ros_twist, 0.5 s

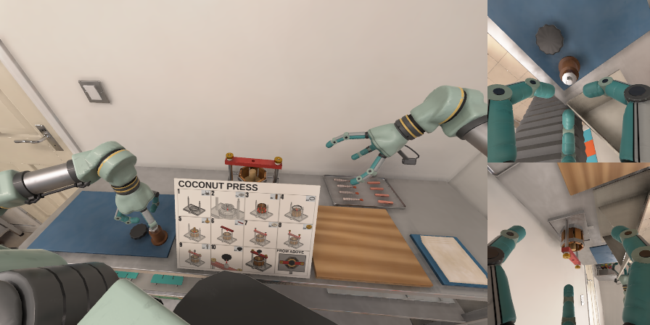R 629 -63 284, 0 56 -83, -86 42 28, 130, tips 0 -73 147, 63 36 147, -63 36 147. L 254 450 136, -1 0 -100, 97 23 -1, 42, tips 0 30 132, 25 -15 132, -25 -15 133. Base. Head 26 40. Camera 102 39 639, 69 33 -65, 44 -90 0

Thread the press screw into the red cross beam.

right_twist: {linear: {x: 0.000, y: 0.000, z: 0.000}, angular: {x: 0.00, y: 0.00, z: 0.00}}
right_gripper: {position: 0.129}
right_thumb: {thumb_x: 0.000, thumb_y: 0.000, thumb_z: 0.000}
right_index: {index_x: 0.000, index_y: 0.000, index_z: 0.000}
right_middle: {middle_x: 0.000, middle_y: 0.000, middle_z: 0.000}
left_twist: {linear: {x: 0.003, y: 0.003, z: -0.081}, angular: {x: 0.00, y: 0.00, z: 0.00}}
left_gripper: {position: 0.043}
left_thumb: {thumb_x: 0.000, thumb_y: 0.000, thumb_z: 0.000}
left_index: {index_x: 0.000, index_y: 0.000, index_z: 0.000}
left_middle: {middle_x: 0.000, middle_y: 0.000, middle_z: 0.000}
cmd_vel: {linear: {x: 0.000, y: 0.000}, angular: {z: 0.000}}
head: {pan: 0.00, tilt: 0.00}
